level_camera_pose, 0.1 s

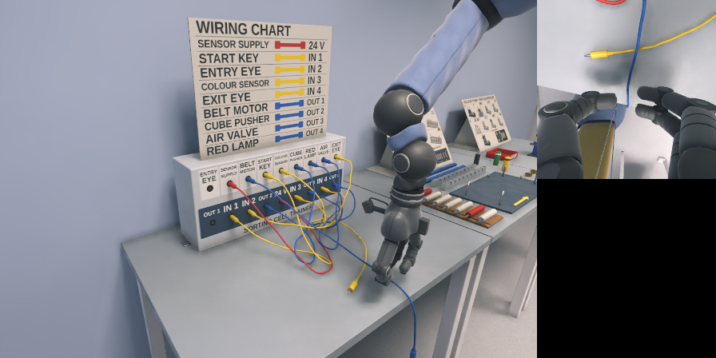R 267 446 580, -2 100 3, 69 -1 72, 28, tips 0 -26 159, 15 25 160, -15 25 160. Base. Camera 493, 0 36 93, 100 1 0
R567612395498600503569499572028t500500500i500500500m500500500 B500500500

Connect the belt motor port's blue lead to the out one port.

R568613395489599510567500574026t500502500i500498500m500498500
